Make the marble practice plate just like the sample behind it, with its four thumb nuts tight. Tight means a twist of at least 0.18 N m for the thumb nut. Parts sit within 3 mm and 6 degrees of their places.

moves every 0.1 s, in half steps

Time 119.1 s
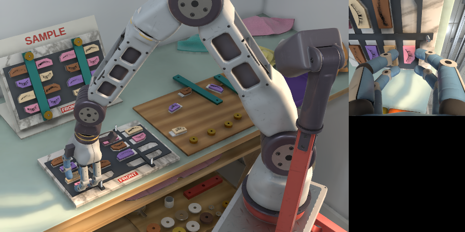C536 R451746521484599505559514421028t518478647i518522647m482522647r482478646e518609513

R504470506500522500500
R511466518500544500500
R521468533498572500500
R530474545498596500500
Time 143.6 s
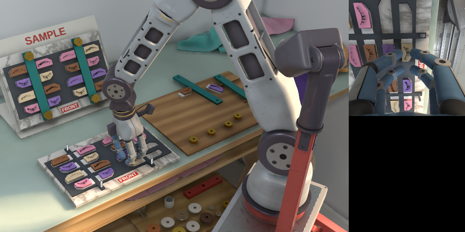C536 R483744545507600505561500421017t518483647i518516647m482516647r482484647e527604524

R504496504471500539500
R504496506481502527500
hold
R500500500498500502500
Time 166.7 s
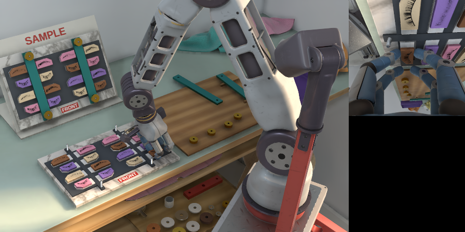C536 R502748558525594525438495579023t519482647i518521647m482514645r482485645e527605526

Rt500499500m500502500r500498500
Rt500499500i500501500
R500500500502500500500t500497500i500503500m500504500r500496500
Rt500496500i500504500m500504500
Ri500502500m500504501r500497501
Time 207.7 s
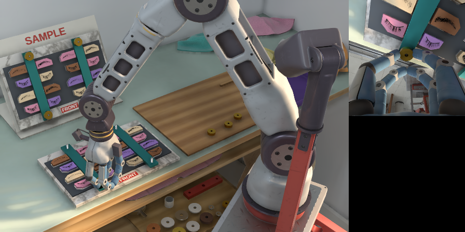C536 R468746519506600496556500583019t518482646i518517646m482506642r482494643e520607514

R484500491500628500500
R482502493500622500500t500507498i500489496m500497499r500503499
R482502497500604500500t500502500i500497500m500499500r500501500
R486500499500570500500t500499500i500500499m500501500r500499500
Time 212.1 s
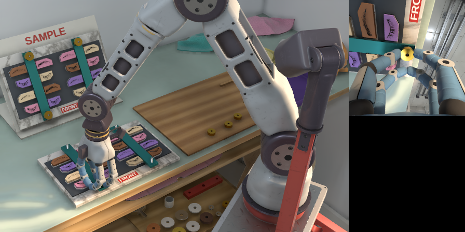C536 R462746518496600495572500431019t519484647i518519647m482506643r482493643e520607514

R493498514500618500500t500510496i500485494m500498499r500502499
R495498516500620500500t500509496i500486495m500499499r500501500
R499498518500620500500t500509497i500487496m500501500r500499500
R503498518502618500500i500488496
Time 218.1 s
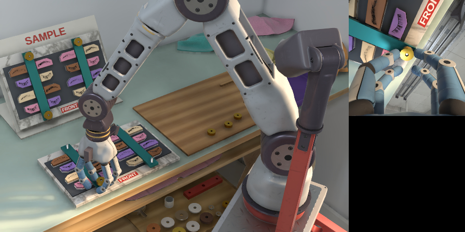C536 R463746517497600494590500457023t518481647i518520647m482516647r482484647e520607514

Rt500507497i500487496m500491496r500509496
R498500500500514500500t500510496i500483494m500488494r500512494
R494500502500538500500m500491496r500509496
R490500504500568500500t500510496m500494498r500506498
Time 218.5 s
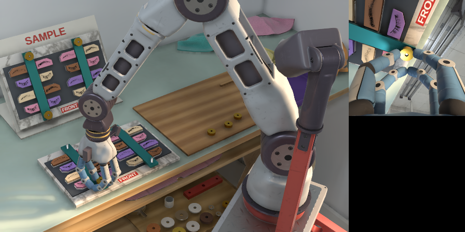C536 R463746518496600494585500447020t518482646i518518646m482507642r482494642e520607514

R488500510500596500500
R488500512500612500500i500484495
R491500514500616500500
R495500514500614500500
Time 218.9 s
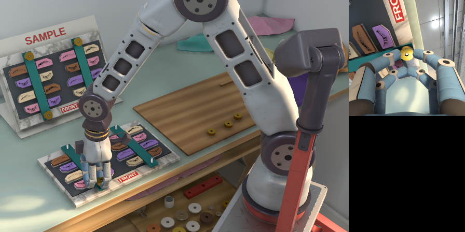C536 R461746520494600498528500404019t518483646i518518646m482506643r482494643e520607514

R499500514502614500500
R503500514502614500500
R507500516500616500500
R509500516500620500500
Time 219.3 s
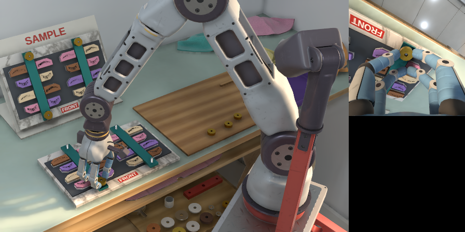C536 R461746523494600503451500413019t518482646i518517646m482506643r482494643e520607514

R513500516500620500500
R514500511502620500500
R516500509500620500500
R516502505500620500500
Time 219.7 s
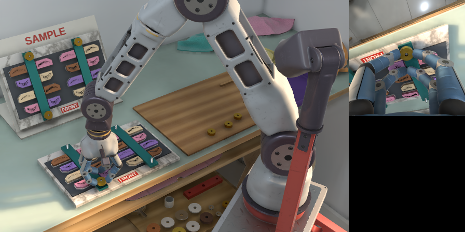C536 R464746525498600507403500477019t518482646i518517646m482506643r482494643e520607514

R518502501500620500500
R516502495500620498500
R516500491500620498500
R514500489500620500500
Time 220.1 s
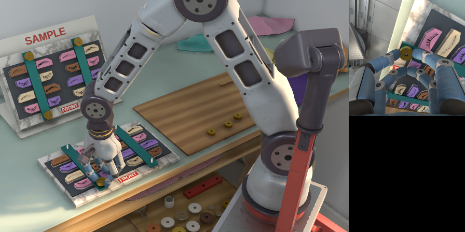C536 R467746525504600505418501557019t518482646i518517646m482506643r482494643e520607514

R512500488502620500500
R507500486500620500500
R503500484500620500500
R499500484500620500500
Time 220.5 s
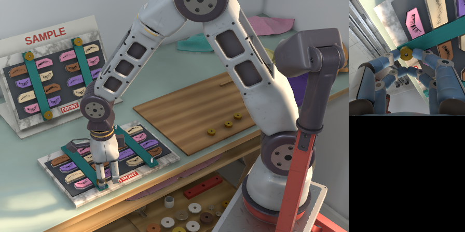C536 R469746522507600501487500599019t518482646i518517646m482506643r482494643e520607514

R497500484500620500500
R493500484500620500500
R491500486500620500500
R488500488500618500500
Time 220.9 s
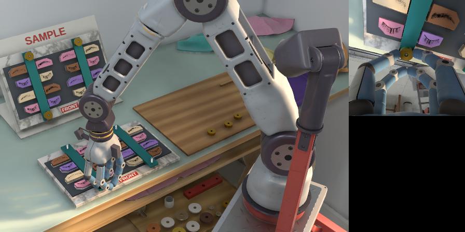C536 R468746518506600496565500576019t518482646i518517646m482506643r482494643e520607514

R486500491500618500500
R486500495500612500500t500507498i500491497m500497499r500502499
R486500497500594500500t500501500i500498500m500499500r500501500
R490500500500556500500t500499500i500501500m500501500r500499500
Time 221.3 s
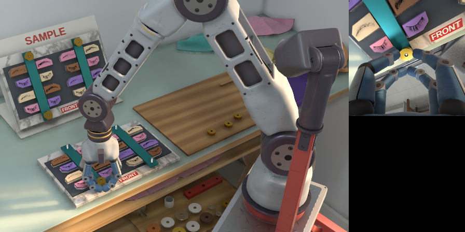C536 R465746517501600493599500510020t518481646i518518647m482507643r482493643e520607514

R498500500500500500500
R508500502500450502500t500499500m500501500r500499500
R514500503500410502500t500498500i500500499m500501500r500499500
R516500505500390500500t500496500i500503499m500504500r500496500
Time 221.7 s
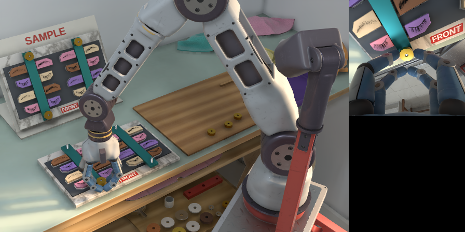C536 R466746517502600493594500533024t518480646i518520647m482508643r482492643e520607514

R514502509500380498500t500496500
R512502512500380500500i500503500m500505501r500496501
R509502516500380500500t500499500m500509502r500491502
R505500516500380500500t500501500m500509503r500490503
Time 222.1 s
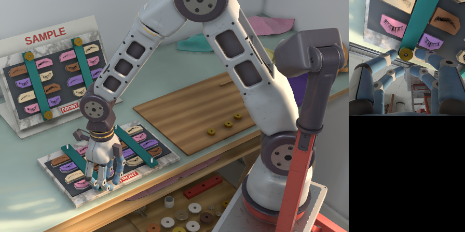C536 R469746520506600497539500592030t518476646i518523646m482514644r482487644e520607514

R503500516500380500500m500508502
R501498516500382500500r500495501
R497498516500382500500m500503501r500497501
R491500514500380500500
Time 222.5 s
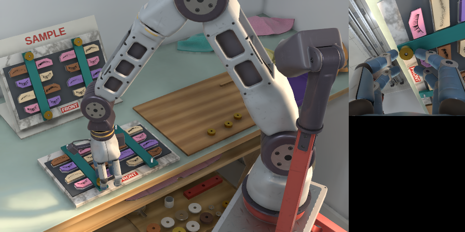C536 R469746523506600503458500591030t518477646i518523646m482522646r482478646e520607514

R489502514500380500500
R486502511500380500500
R484500507500382500500
R484498503500380500500
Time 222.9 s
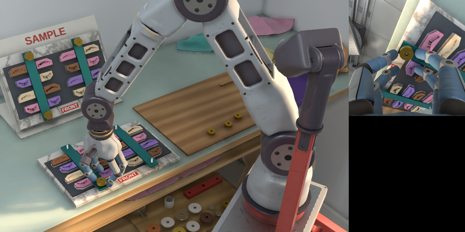C536 R466746526502600506405500530030t518477646i518523646m482523646r482477647e520607514

R482498499500380500500
R484500497500380500500
R484502493500382500500
R488502488500382500500
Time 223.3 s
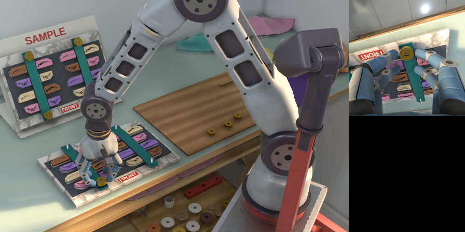C536 R463746525497600506414500449030t518477646i518523646m482523647r482477647e520607514

R489500486500384500500
R493498486500384500500
R495498486500386500500
R497500486500386500500
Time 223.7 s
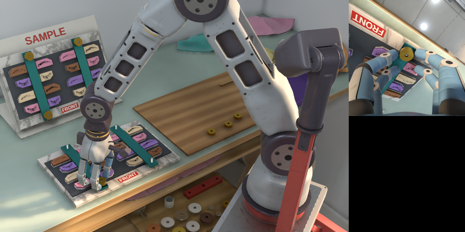C536 R461746522494600503467500405030t518477646i518523646m482523647r482477647e520607514

R499500486500386500500
R503500486498386500500
R507500486498384500500
R510500488500384500500t500501500i500499500m500498500r500502500
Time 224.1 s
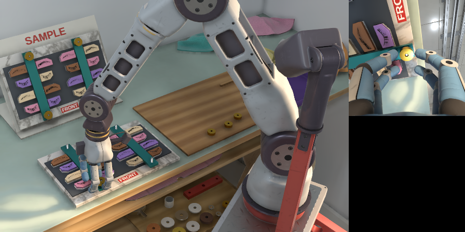C536 R461746519494600496553500415030t518477646i518523646m482523647r482477647e520607514

R510500490500400500500t500504500i500496500m500495500r500505500
R508500494500424500500r500505500
R504500496500458500500t500504500i500496500m500495500r500505500
R502500498500484500500t501500500i500496500m500496500r500504500
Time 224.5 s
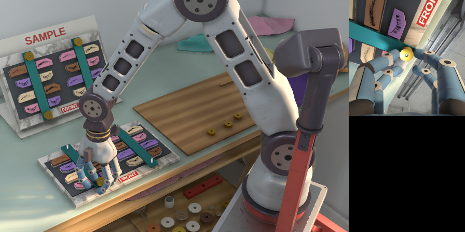C536 R463746517497600494590500456023t518480647i518520646m482518647r482482647e520607514

Rt500503499i500496499m500496499r500504499
Rt500507498i500491497m500492497r500508497
Rt500510496i500488495m500490495r500511495
R498500502500514500500t500509497m500491496
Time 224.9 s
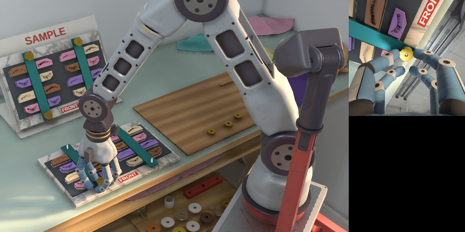C536 R463746517497600494590500457021t518481646i518518646m482510644r482491644e520607514

R494500502500538500500t500510497i500486496m500493498r500507498
R490500506500568500500t500510497i500486495m500496499r500504499
R488500508500596500500m500496499
R488500512500612500500i500485495r500505498
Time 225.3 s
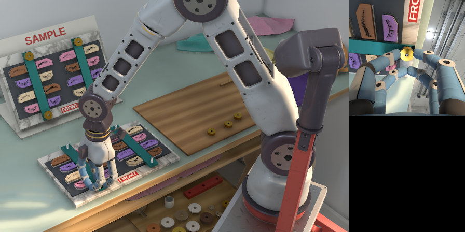C536 R462746518495600495564500423020t518482646i518519646m482507643r482494643e520607514

R493500514500616500500
R495500516500616500500
R499502518500616500500
R503502518502618500500
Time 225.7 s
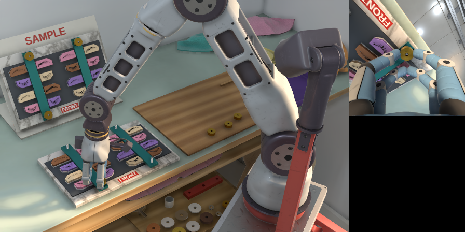C536 R460746522493600500489500401020t518482646i518518646m482507643r482494643e520607515

R507502518502616500500
R509502516500616500500
R511502514500618500500
R512500512500620500500
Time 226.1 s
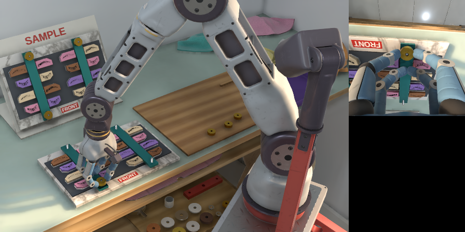C536 R462746525496600505420500440020t519483646i518518646m482507643r482494643e520607515

R514500507500620500500
R516500505500620500500
R516500499500620500500
R516500497500620500500
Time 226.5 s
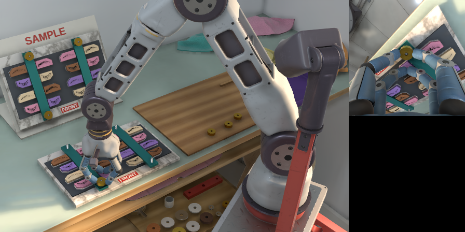C536 R466746526501600507402500519019t519482647i518517646m482507643r482494643e520607515

R514500493500620500500
R512500492500620500500
R510502488500620498500t500511496i501488495r500504498
R507502486500620500500i501488495
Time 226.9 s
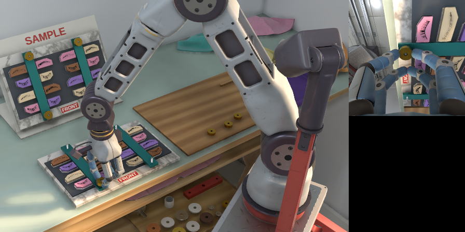C536 R469746524506600503448500585019t518481647i518516646m482507643r482494643e520608515

R503500484500620500500i501488496
R501500482500622500500i501489496
R497500482500622500500i501488496
R493500484500620500500t500512495i501488495
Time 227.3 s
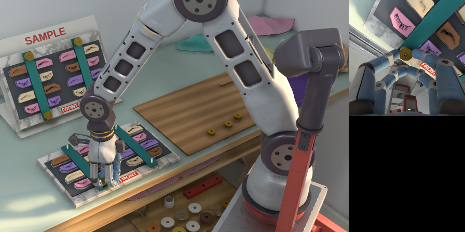C536 R469746520507600498528500596019t518481647i518516646m482507643r482494643e520607514

R489500486500620500500i501488495
R488500488500620500500t500512496i501488495
R486500491500620500500t501511496i501488495
R486500493500612500500t500507498i501492498m500497499r500502499
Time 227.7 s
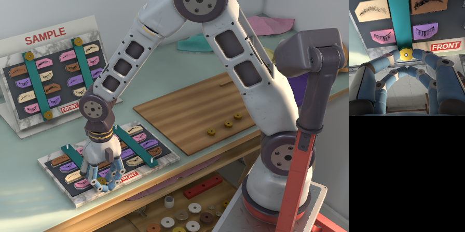C536 R467747517503600494590500544019t518482646i518517646m482507643r482494643e520608514

R488500496500594500500t500501500i500498500m500499500r500501500
R492500498500558500500t500499500i500500499m500501500r500499500
R500500500500502500500i500500499
R506500502500450500500t500499500i500501500m500501500r500499500
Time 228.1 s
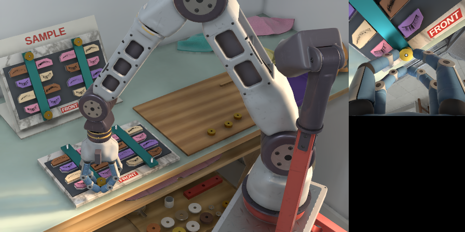C536 R465747517501600493600500505022t517480647i518518646m482508643r482493643e520607514

R512500504500410500500t500499500i500501500m500502500r500499500
R514500507500390500500t500496499i500504500m500504500r500496500
R514500509500382500500t500495499i500504500m500504500
R510500512500380500500t500497500i500502500m500504500r500496500
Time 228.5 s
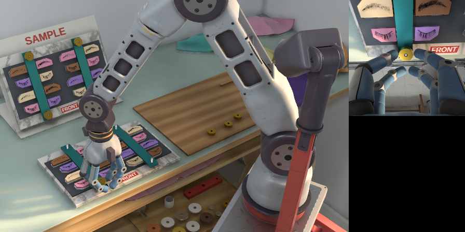C536 R468746518505600495573500568029t518476646i518522646m482511643r482490643e520607514

R507500514500380500500t500500501m500508502r500491502
R505500516500380500500m500509502r500490502
R503500518500380500500t501502500m500508502r500491502
R499500518500380500500m500505502r500495502
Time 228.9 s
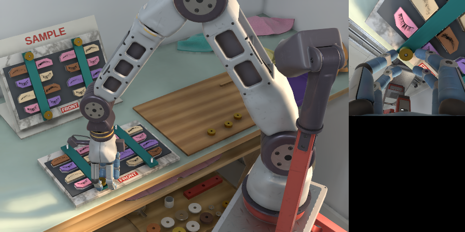C536 R469746522507600500498500600030t518476647i518522646m482520645r482480645e520607514

R495500516500382500500i500501500m500503501r500497501
R491500514500382500500
R488498512500380500500
R484498511500380500500
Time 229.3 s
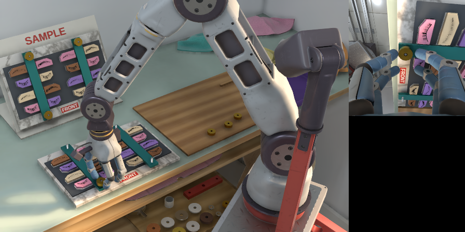C536 R467746525505600505425500566030t519477646i518523646m482522646r482478646e520607514

R484498507500380500500
R484500503500380500500
R484500499500380500500
R484500497500382500500
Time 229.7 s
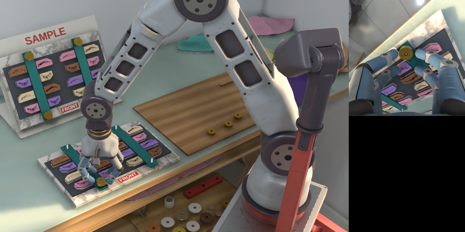C536 R464746526499600507401500488030t519477646i518523646m482523646r482477646e520607514

R484500495500382500500
R486500491500380500500
R487500486500380500500
R491500484500382500500
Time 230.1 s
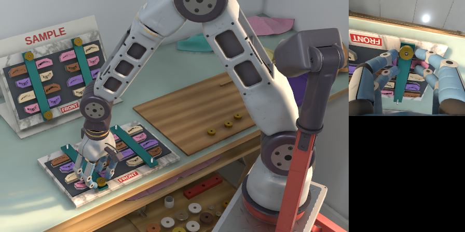C536 R461746524495600504442500419030t519477646i518523646m482523646r482477646e520607514

R495500484500384500500
R499500484500384500500
R501500484500386500500
R503500486500386500500
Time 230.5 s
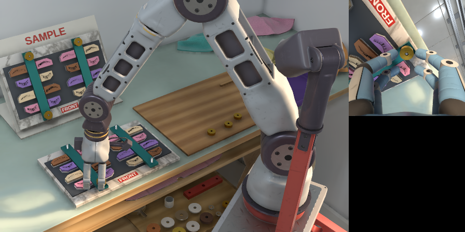C536 R460746521493600500508500400030t519477646i518523646m482523646r482477646e520607514

R507500486498384500500
R510498488498386500500t500502500i500499500m500499500r500501500
R510500492500402500500t500505500i500496500m500496500r500504500
R510502494500426500500
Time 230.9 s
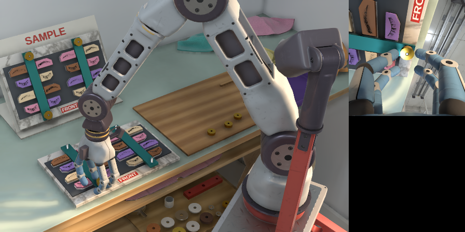C536 R462746518496600494581500441027t519479646i518522646m482521646r482479646e520607514

R506502496500460500500t500505500i500496500m500496500r500504500
Rt499500500i500496500m500496500r500504500
Rt500502500i500498500m500499500r500501500
R500502500t500506498i500493498m500494498r500506498
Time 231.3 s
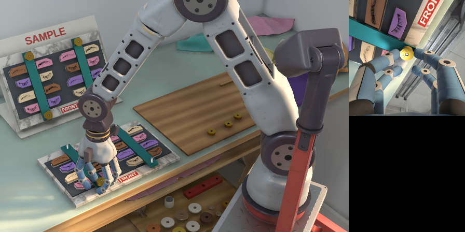C536 R463746517497600494590500456023t518481647i518520647m482517646r482483646e520607514

Rt500510496i500487495m500489496r500511496
Rt500511495i500485494m500488495r500512495
R500500500500504500500t500512496i500484495m500490497r500509497
R496500502500526500500t500510497i500487496m500497499r500503499
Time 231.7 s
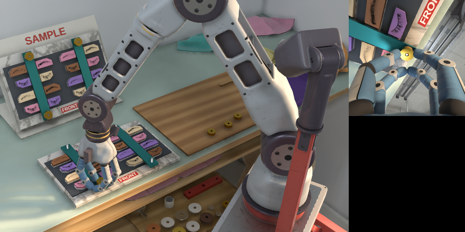C536 R463746517497600494590500455020t519483646i518519646m482507642r482493642e520608514

R492500504500552500500t500506499i500492498m500503502r500497502
R490500508500582500500t500505499i500493498m500505502r500495502
R490498510500602500500
R492498512500610500500t500506498i500492497m500502500r500498500
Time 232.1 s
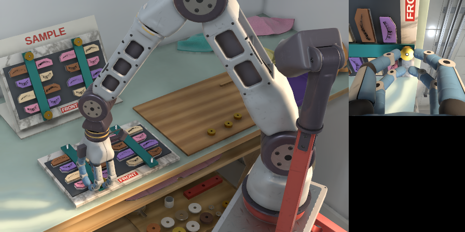C536 R461746519495600496556500417021t518483647i518519647m482510644r482489644e520607514

R495498514500612500500t500507497i500490497m500499499r500502499
R499500516500614500500t500508497i500489497m500497499r500504499
R503500516500614500500t500507497i500491497m500499500r500502500
R505500516500614500500t500508497i500489496m500498499r500502499
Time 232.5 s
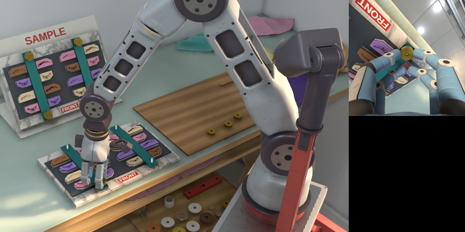C536 R460746522493600500491500400020t518483647i518519646m482509644r482491643e520607514

R507500514500614500500t500509497i500488496m500497499r500502499
R508500512500614500500t501510496i500486495m500496498r500504498
R510500510500614500500t501511495i500485494m500495498r500504498
R512500510500614500500t500510496i500488495m500498499r500502499
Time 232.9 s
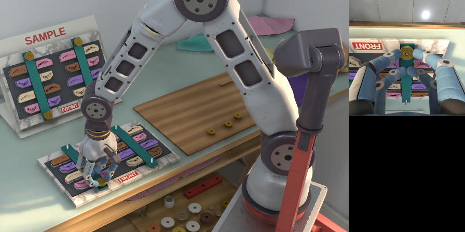C536 R462746525496600506417500444019t519483647i518518646m482507643r482493642e520607514

R512500506500608500500t500511496i500486495m500497499r500503499
R510500504500592500500
R506500502500568500500
R502500500500538500500
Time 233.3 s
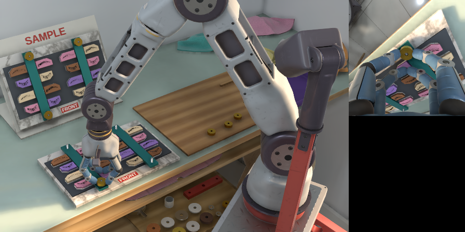C536 R465746526500600507400500504019t518482647i518517646m482507643r482493643e520607514

R500500500
hold
R498500500500500500500
hold
hold
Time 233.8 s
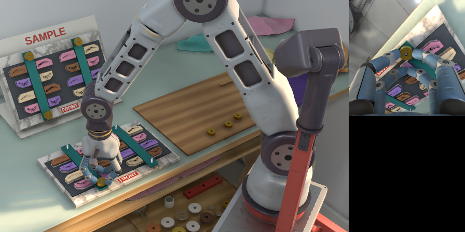C536 R465746526501600507401500511019t518482647i518517646m482507643r482493643e520608514

R500500500500514500500t500520491i499477490m500487493r500513493
R506500500500536500500t500527487i499467483m500478487r500522487
R508500498500554500500t500527486i499467482m500478486
R508500498500558500500t500528486i499465482m500477487r500522487
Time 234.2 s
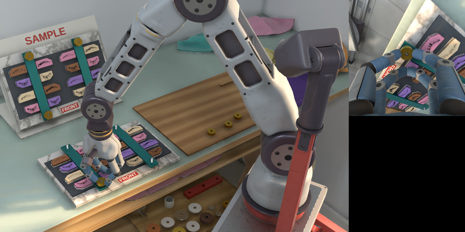C536 R467746525503600506407501536017t518484646i518517646m482505642r482495642e520607514

R508500496500560500500t500521491i499473488m500485493r500514493
R508500496500560500500t501517493i499478491m500490496r500510496
R508498496500560500500t501520491i499474489m500487493r500513493
R508498494500558500500t501514495i499483494m500495498r500505498
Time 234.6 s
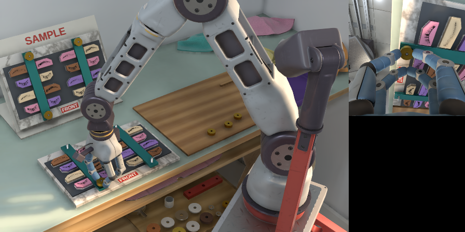C536 R468746524505600505429500571018t519483646i518518646m482505643r482494642e520607514

R506500494500558500500t500514495i499483494
R506500492500560500500i499483494
R504502492500560500500i499482493m500494497
R504500492500558500500t500515494i499480492m500492496r500508496
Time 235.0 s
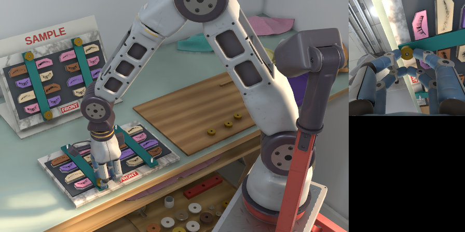C536 R469746523507600503459500591018t518484647i518518647m482506643r482494643e520607514

R502500492500558500500t500513494i499482493m500494497r500506497
R504500492500560500500t501516493i499478491m500491495r500510495
R502502492500560500500t501519492i499475489m500487494r500513494
R500502492500560500500t501521490i499472486m500484491r500516491
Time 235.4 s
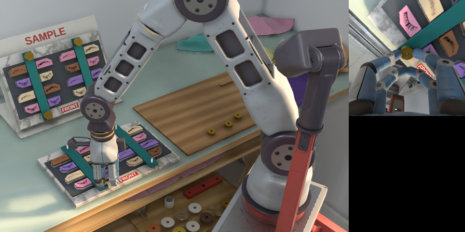C536 R469747521507600500504500600018t518484647i518518646m482505643r482494643e520607514

R500502492500560500500t501523489i499468484m500481489r500519489
R498502492500560500500t501526487i499466482m500478487r500522487
R498502494500550500500t501527486i499464481m500477486r500523486
R498502496500536500500i499464481
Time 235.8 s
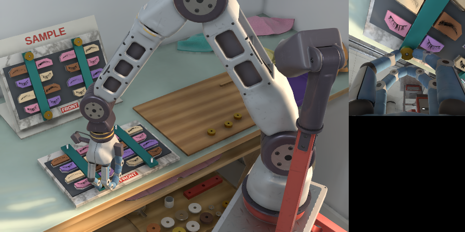C536 R469747519506600497540500592017t517484647i518518646m482505642r482495642e520607514

R500500500500498500500i498464481
Ri498464481
R500500502500490500500i498464481
Ri498464480
